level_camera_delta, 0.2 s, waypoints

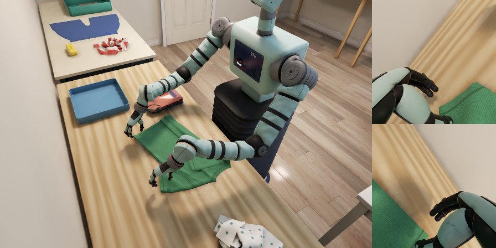R -228 805 773, 0 100 0, -72 0 -69, 45, tips 13 11 105, 17 68 106, 4 68 105. L -84 805 511, 1 100 0, 94 0 34, 45, tips 13 -10 104, 18 -68 105, 4 -68 105. Base. Camera 851, 1 69 72, 100 -1 0

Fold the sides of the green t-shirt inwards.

R500504500500500500501t500500500i500500500m500500500 L500504500t500500500i500500500m500501500 B500500500
